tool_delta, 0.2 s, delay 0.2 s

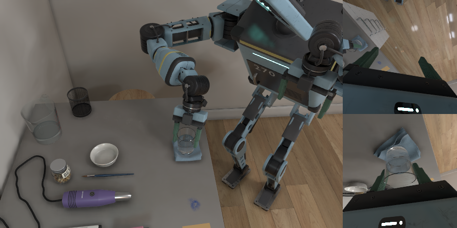R 49 857 748, -16 89 -42, 93 -1 -36, 68. L 364 598 661, 0 100 0, 75 0 -66, 110. Camera 917, 0 69 72, 100 0 0

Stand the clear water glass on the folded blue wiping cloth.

R500500500500500500520 L500500500
